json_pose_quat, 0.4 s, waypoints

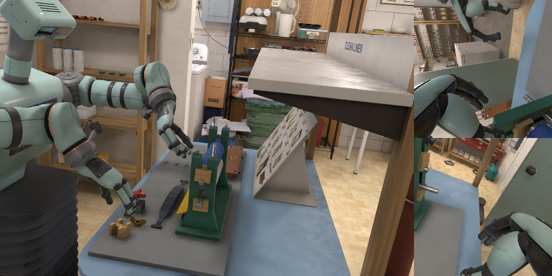R 490 -261 138, 14 28 -95, 90 -44 1, 48, tips 13 9 105, 18 69 105, 3 69 105. L 594 -125 229, 72 0 -70, 1 100 2, 43, tips 13 -10 105, 17 -66 105, 3 -66 105. Base. Camera 745 -882 504, -13 94 -30, 98 16 8
{"right": {"position": [0.490, -0.261, 0.138], "rotation": [0.083, -0.837, -0.523, -0.137], "gripper": 0.048, "thumb": [0.013, 0.009, 0.105], "index": [0.018, 0.069, 0.105], "middle": [0.003, 0.069, 0.105]}, "left": {"position": [0.594, -0.125, 0.229], "rotation": [0.390, 0.008, 0.921, 0.005], "gripper": 0.043, "thumb": [0.013, -0.010, 0.105], "index": [0.017, -0.066, 0.105], "middle": [0.003, -0.066, 0.105]}, "base": [0.000, 0.000, 0.000]}

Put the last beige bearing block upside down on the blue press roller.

{"right": {"position": [0.478, -0.211, 0.115], "rotation": [-0.038, -0.841, -0.537, 0.050], "gripper": 0.047, "thumb": [0.013, 0.010, 0.105], "index": [0.018, 0.068, 0.105]}, "left": {"position": [0.566, -0.028, 0.236], "rotation": [0.321, -0.083, 0.943, 0.030], "gripper": 0.041, "thumb": [0.013, -0.013, 0.105]}}
